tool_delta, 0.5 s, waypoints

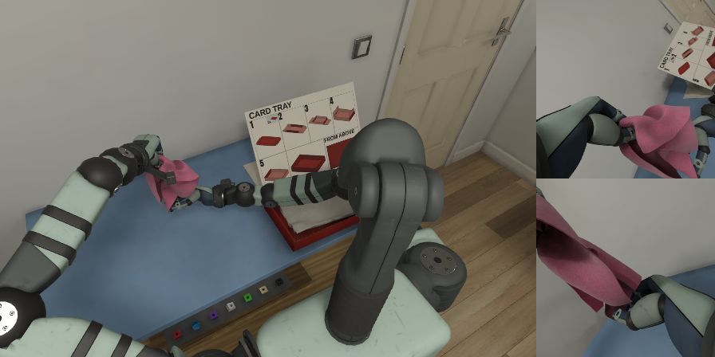R -259 723 622, -75 3 -66, -66 0 75, 4, tips 12 30 104, 18 49 105, 3 46 105, -11 42 102. L -254 562 617, 0 93 38, -1 38 -93, 0, tips 12 -32 106, 17 -44 106, 3 -42 106, -11 -38 102. Base. Camera 911, 0 71 71, 100 0 0

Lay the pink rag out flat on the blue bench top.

R500500501500499501496t501507498i499496499m500495499r500498500 L501499500500500500500t504475489i499516493m501508496r500499500 B500500500
